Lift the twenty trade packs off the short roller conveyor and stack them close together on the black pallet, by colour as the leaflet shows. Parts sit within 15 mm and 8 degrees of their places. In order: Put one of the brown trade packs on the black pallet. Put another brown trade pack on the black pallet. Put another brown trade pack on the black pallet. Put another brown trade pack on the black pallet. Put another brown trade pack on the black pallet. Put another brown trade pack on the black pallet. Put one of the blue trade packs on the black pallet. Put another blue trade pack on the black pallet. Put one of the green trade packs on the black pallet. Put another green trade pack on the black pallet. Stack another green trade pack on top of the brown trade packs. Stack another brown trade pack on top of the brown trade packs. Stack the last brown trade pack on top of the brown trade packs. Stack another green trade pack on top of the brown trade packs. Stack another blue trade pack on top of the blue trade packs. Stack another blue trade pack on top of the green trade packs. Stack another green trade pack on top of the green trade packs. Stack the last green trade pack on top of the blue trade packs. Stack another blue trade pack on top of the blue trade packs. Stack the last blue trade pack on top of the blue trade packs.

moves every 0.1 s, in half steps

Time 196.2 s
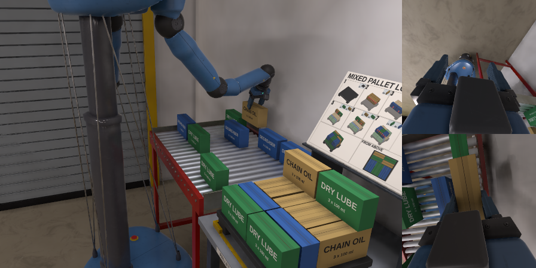C520 R574621704483589542593500537055e520579633 L348632783500600500591500542094e379591712

R497472490500504500500
R497474477500508500500
R494478461500514502500
R490480447500520502500
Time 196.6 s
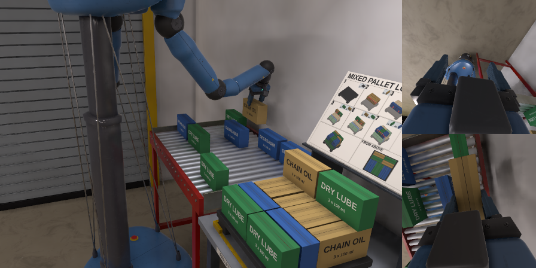C520 R574616700486589543595500530055e518582630 L348632783500600500591500542094e379591712

R488484432500524502500
R485488422500528504500
R484492410500534504500
R483494403500536504500
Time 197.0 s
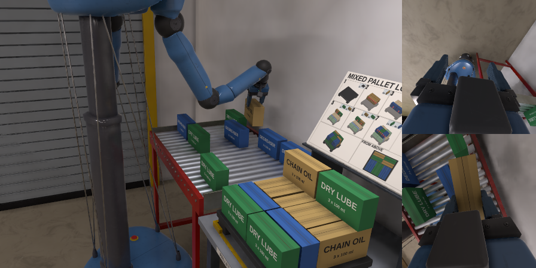C520 R571614683494589545600502509055e509590619 L348632783500600500591500542094e379591712

R481494401502536504500
R481494399502536504500
R482496397500538504500
R482496397500538504500
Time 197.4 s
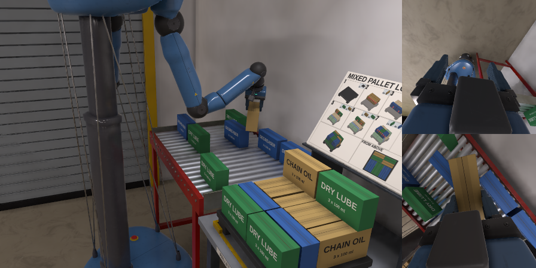C520 R567613660505589546598505480055e498597608 L348632783500600500591500542094e379591712

R482496397502538502500
R482498397502538502500
R484498397500536504500
R484496397500536504500
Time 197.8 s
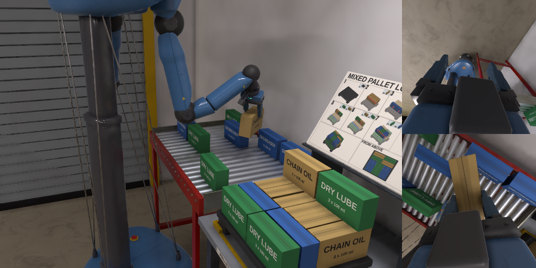C520 R564612638516589543588507453055e486600600 L348632783500600500591500542094e379591712

R484496397502538502500
R482496397502538502500
R482496395502538502500
R482496393500538502500
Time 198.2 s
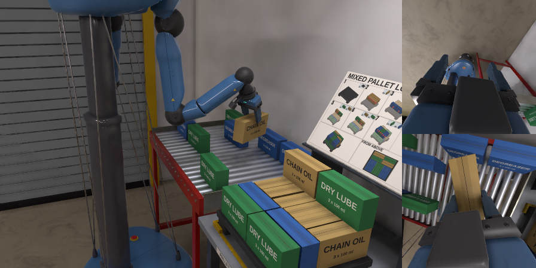C520 R560612615526588539571510430055e476601598 L348632783500600500591500542094e379591712

R482496393500538502500
R484496393502538502500
R486496392500538500500
R484496390500538500500
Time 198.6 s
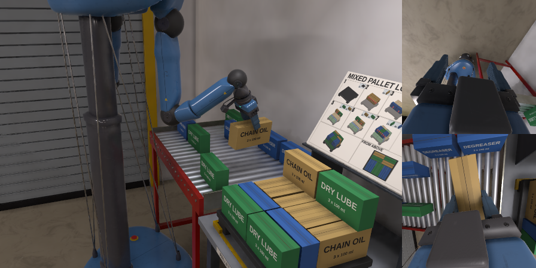C520 R557611591536588530548511413055e472601598 L348632783500600500591500542094e379591712

R480496389500538500500
R480494389500538500500
R482494389500540502500
R483494387500540502500
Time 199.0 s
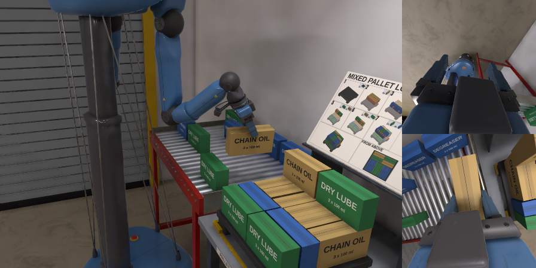C520 R553610567542588519520511403055e474601596 L348632783500600500591500542094e379591712

R487494388498538500500
R491496388498538500500
R499494389500538500500
R504494392500538500500
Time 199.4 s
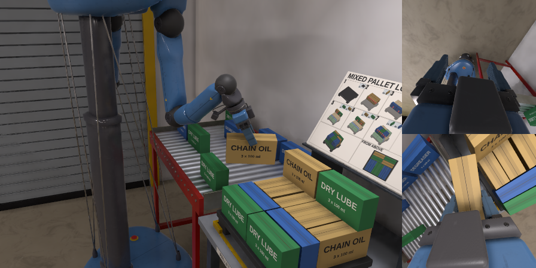C520 R551609543546588506492511401055e479600590 L348632783500600500591500542094e379591712

R508494394500538500500
R516496395500538500500
R524496398502538498500
R529496403502538498500
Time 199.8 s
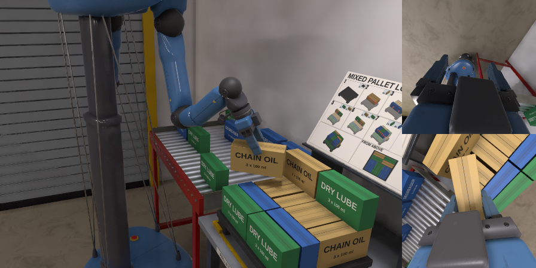C520 R555609520546588494464513408055e486598579 L348632783500600500591500542094e379591712

R535498403502538498500
R541498404502538498500
R549498409502538498500
R554498414500538496500
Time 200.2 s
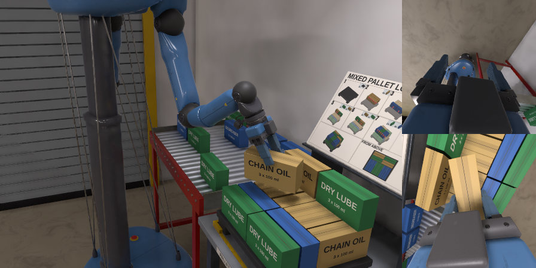C520 R564609500543588483439515422055e495592567 L348632783500600500591500542094e379591712

R556498418500536496500
R555496424502532496500
R552496431502530496500
R548498435500530496500
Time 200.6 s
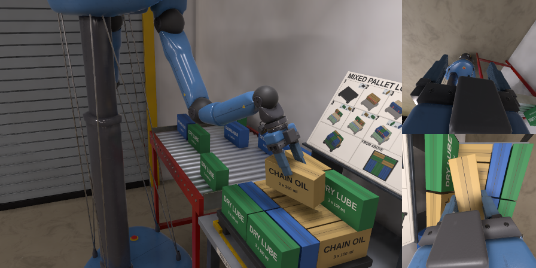C520 R576610483540588474422518440055e505584557 L348632783500600500591500542094e379591712

R543498441500526498500
R538498446500524498500
R536496450500522496500
R533498455500520496500
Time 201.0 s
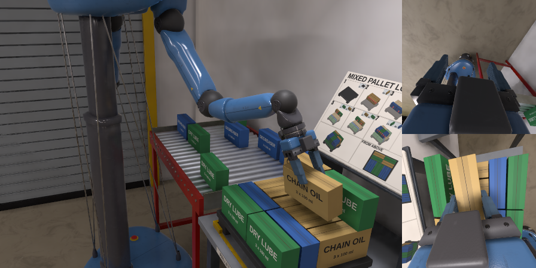C520 R585611471536587467412519456055e513575550 L348632783500600500591500542094e379591712

R528502467500514498500
R522508480500510498500
R521516494
R518520502
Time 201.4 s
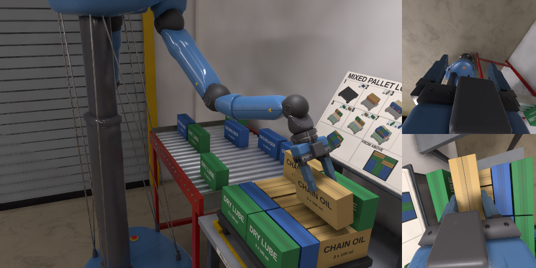C520 R590613466534587465409521464055e518570547 L348632783500600500591500542094e379591712

R511522505
R506518505
R502514502
R500508500
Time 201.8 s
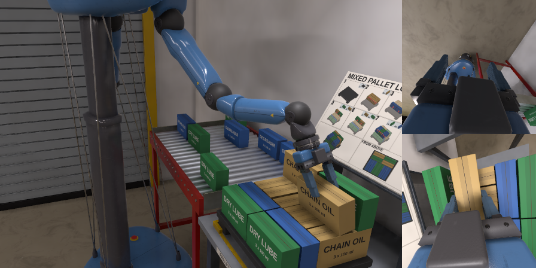C520 R592618467534587465409521464055e518569547 L348632783500600500591500542094e379591712

R500502500
hold
hold
R500504500500500500514
R500504500500500500506
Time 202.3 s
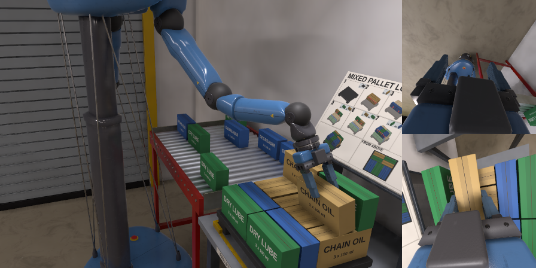C520 R592618467534587464409521464055e519569547 L348632783500600500591500542094e379591712

hold
hold
hold
hold
R498500500
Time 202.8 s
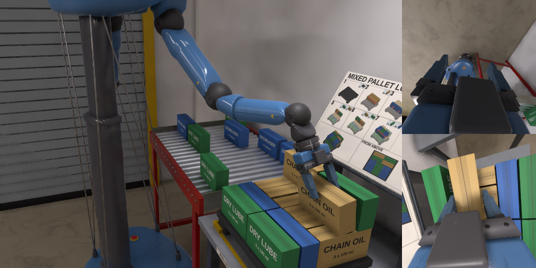C520 R592619467534587464409521464061e519569547 L348632783500600500591500542094e379591712

R498496500
R500490500
R500484498
R500478498
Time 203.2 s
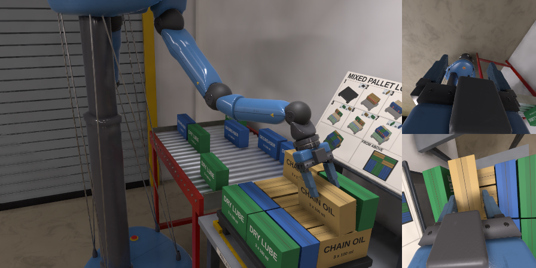C520 R592617467534587464409521464061e519569547 L348632783500600500591500542094e379591712

R500476500
R500472500
R500468500
R498468500
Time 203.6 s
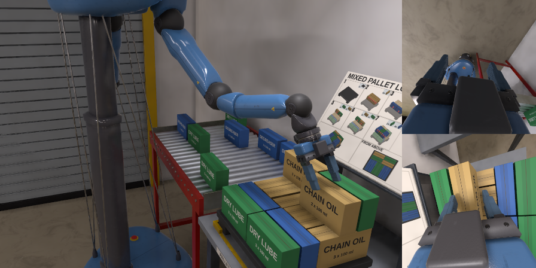C520 R592611467534587464409521464061e519568546 L348632783500600500591500542094e379591712

R500470500
R500476500
R500486500
hold
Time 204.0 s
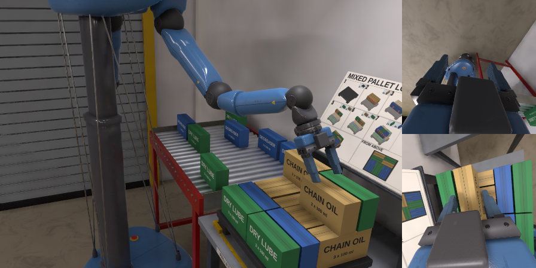C520 R592606467534587464409521464061e519568546 L348632783500600500591500542094e379591712

hold
hold
R498498514500496500515
R499496530500490500500 L500500500
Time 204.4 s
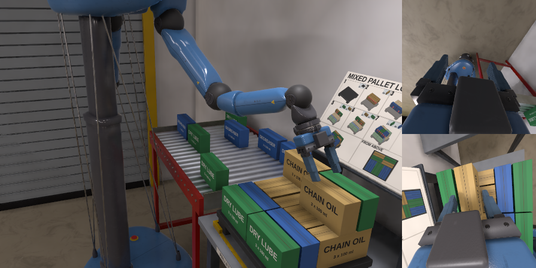C520 R592606469535587465410521462061e519569547 L348632783500600500591500542094e379591712

R498496550500482500500
R496496566500476500500
R495498582500472500500
R495498596500466500500
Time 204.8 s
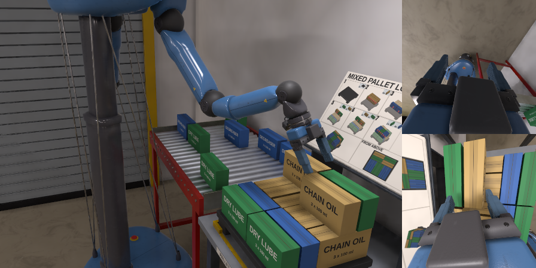C520 R591605484541587472419521445076e514577554 L348632783500600500591500542094e379591712

R494500604500462500500
R492500608500462500500
R492500608500462500500
R492500608500462500500
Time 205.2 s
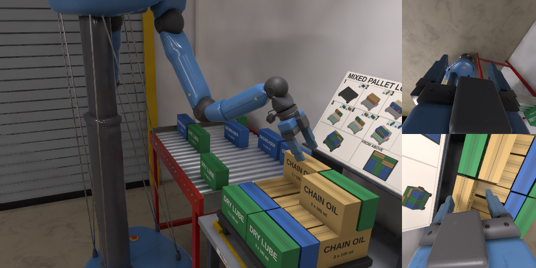C520 R589605508547587484438520424076e508587565 L348632783500600500591500542094e379591712

R491500612502462500500
R491498614502462502500
R491498612500462502500
R493500612500462500500
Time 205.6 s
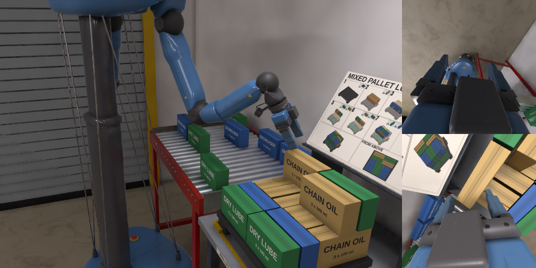C520 R586604532549587497462519410076e502592575 L348632783500600500591500542094e379591712

R493500614500462500500
R491500614500462500500
R489500613500462500500
R487500613500462500500
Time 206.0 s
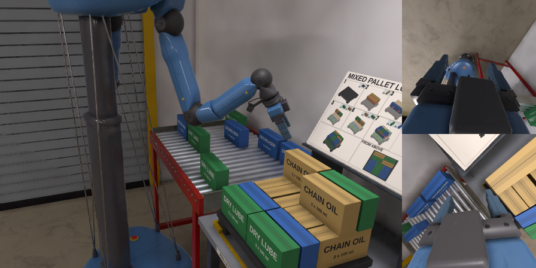C520 R584604557548587511489518402076e497596583 L348632783500600500591500542094e379591712

R487498613500464500500
R487498613500464502500
R487500611498464500500
R489500612498464500500
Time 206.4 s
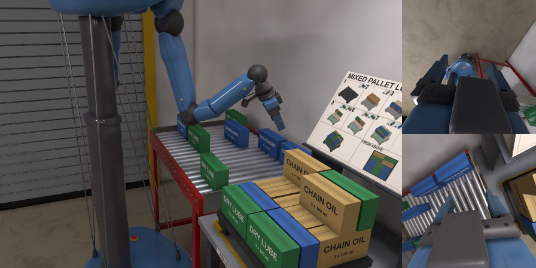C520 R580604582544587521515516403076e493598590 L348632783500600500591500542094e379591712

R487500611498466500500
R485500611498466500500
R485502611498466500500
R487500611498468500500
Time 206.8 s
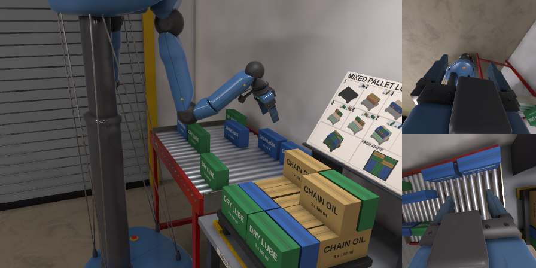C520 R577604606537588530539514409076e490599596 L348632783500600500591500542094e379591712

R487500611498468498500
R487500611498468498500
R487500611498468498500
R485500611498468498500
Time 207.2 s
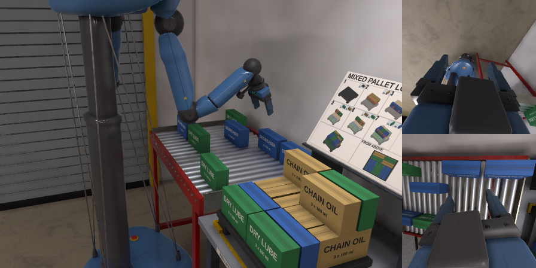C520 R574604631531588536560511421076e490599600 L348632783500600500591500542094e379591712

R486502609498466498500
R486504609498466498500
R486504609498468498500
R486504609500468498500
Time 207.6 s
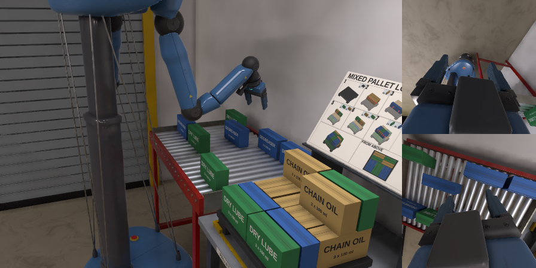C520 R570605655523588541578508438076e494598606 L348632783500600500591500542094e379591712

R486502609500466498500
R486502609500466498500
R486502609500466496500
R484504609500468496500
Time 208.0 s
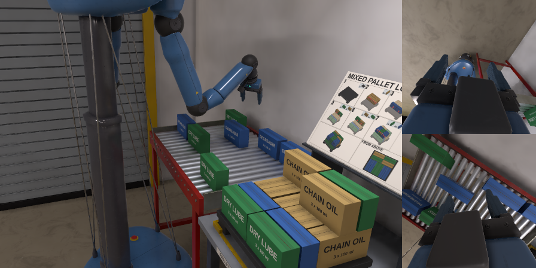C520 R566606678514588545591506460076e499595614 L348632783500600500591500542094e379591712

R486504609500468498500
R486504609500466498500
R486504609500466496500
R486504609500466496500
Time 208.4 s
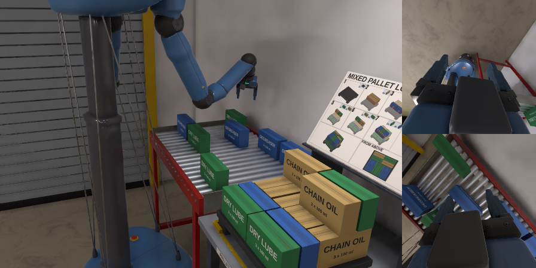C520 R562608702504589546599504484076e505590626 L348632783500600500591500542094e379591712

R486504607500466498500
R484504607500466498500
R484504607502466496500
R484504605502468496500
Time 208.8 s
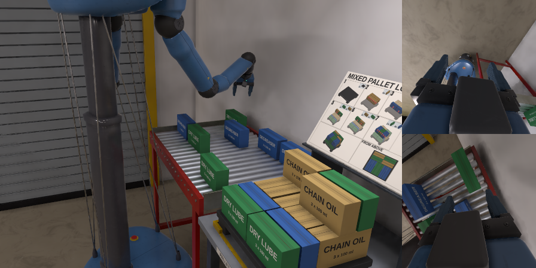C520 R558609726493588546599502511076e510581640 L348632783500600500591500542094e379591712

R485504597502470498500
R486504587502474498500
R490504571502478498500
R491502557500482498500
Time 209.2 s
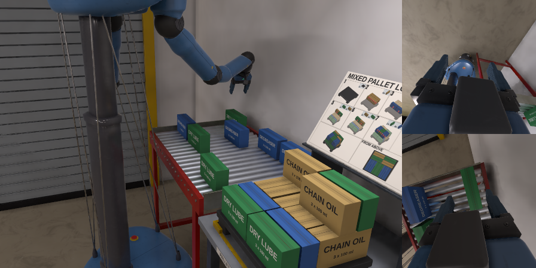C520 R555610743485588545596501529076e515569653 L348632783500600500591500542094e379591712

R493504542500486498500
R497506530502490498500
hold
R500500504
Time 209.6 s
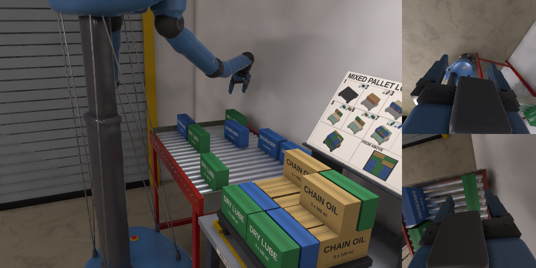C520 R554612749483588544594500535076e516562658 L348632783500600500591500542094e379591712

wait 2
L500500500
R500508500e500506500 L500508500e500508500
R500522500e500520500 L500522500e500522500
R500536500e500534500 L500538500e500536500
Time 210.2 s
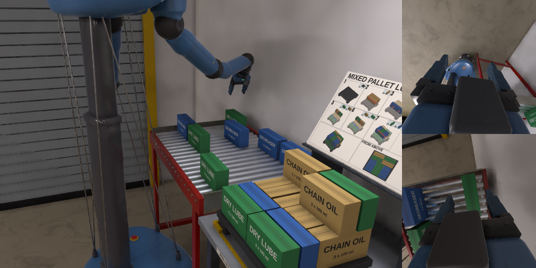C520 R554614749484588544594500535076e516564658 L348635783500600500591500542094e379593712

R500548500e500540500 L500548500e500542498
R500550500e500540500 L500550500e500542498
R500542500e500540500 L500542500e500540498
R500538500e500540500 L500538498e500540500
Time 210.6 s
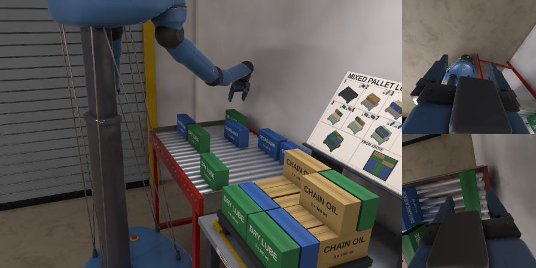C520 R554624749484588544594500535076e516573658 L348645783500600500591500542094e380602711

R500538498e500540500 L500538498e500540500
R500536498e500538500 L500538500e500540500
R500536500e500538500 L500536500e500540500
R500532500e500540502 L500532500e500540502
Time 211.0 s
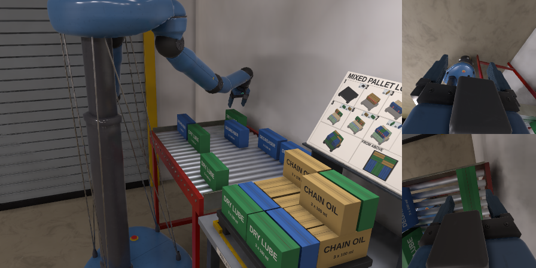C520 R554633749484588544594500535076e516581658 L348654783500600500591500542094e380611711

R500520500e500534500 L500520500e500534502
hold
hold
hold
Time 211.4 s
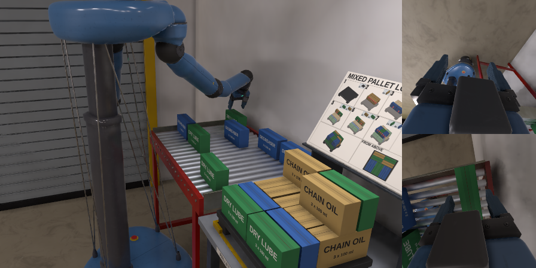C520 R554636749484588544594500535076e516586658 L348656783500600500591500542094e379615712

hold
hold
R500514498 L500502500
R498524496
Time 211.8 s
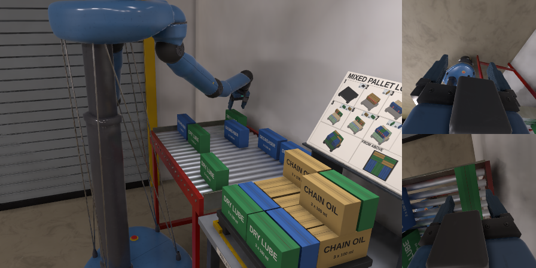C520 R554637749484588544594500535076e516586658 L348657783500600500591500542094e379615712

R498530496498500500500
R500534496
R498532498
R498526500
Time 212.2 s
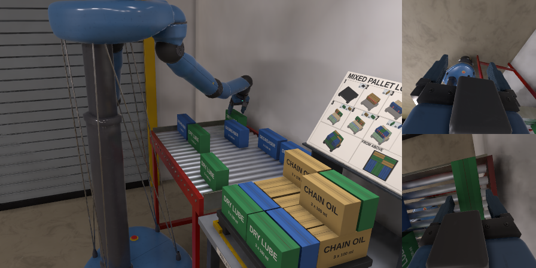C520 R554644748484589543594500535076e516586658 L348657783500600500591500542094e379615712

R500518500
R500514500
hold
hold
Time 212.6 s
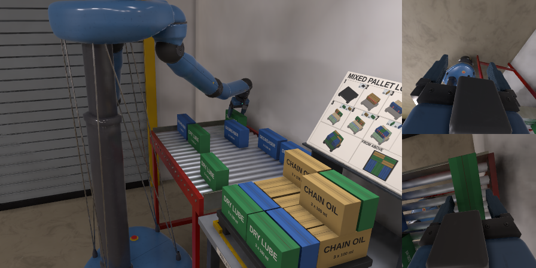C520 R554647748484588544594500535076e517585659 L348657783500600500591500542094e379615712

hold
R500500498500498500460
R500500498500498500460
R500500500500500500460
